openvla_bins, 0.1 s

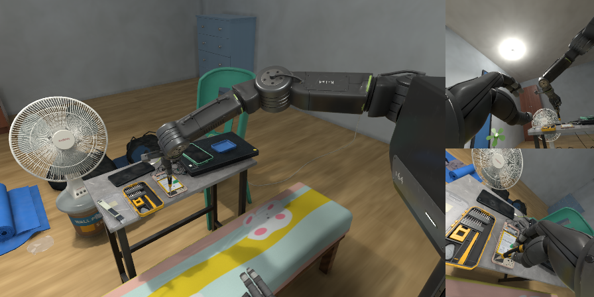R -172 77 872, 2 84 54, -36 -50 79, 7, tips 13 29 104, 19 48 105, 6 49 105, -8 36 46, -19 35 42. L 60 262 529, -43 -28 86, 43 77 47, 41, tips 12 -13 105, 20 -66 106, 5 -66 105, -8 -34 55, -18 -33 50. Camera 602, 0 -87 -50

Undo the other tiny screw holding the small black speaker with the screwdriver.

128 129 128 128 128 128 0 128 128 128 128 128 128 128 128 128 128 128 128 128 128 128 128 128 128 128 128 128 129 128 128 128 128 128 128 128 128 128 128 128 128 128 128 128
